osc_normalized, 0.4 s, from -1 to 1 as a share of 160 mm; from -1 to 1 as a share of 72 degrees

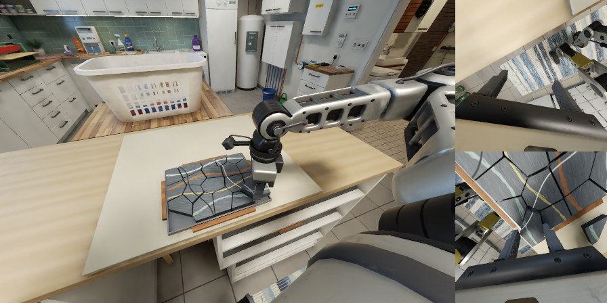R 301 -241 63, -1 0 -100, 82 -58 -1, 47. L 289 341 115, 1 -1 -100, -77 -64 0, 92. Base. Head -29 40. Camera 114 -42 412, 67 -37 -64, -49 -87 0

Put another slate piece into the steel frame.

[0.007, -0.005, -0.083, -0.003, -0.006, 0.001, 0.35, 0.000, 0.000, 0.000, 0.000, 0.000, 0.000, -0.67, 0.000, 0.000, 0.000, 0.000, 0.000]
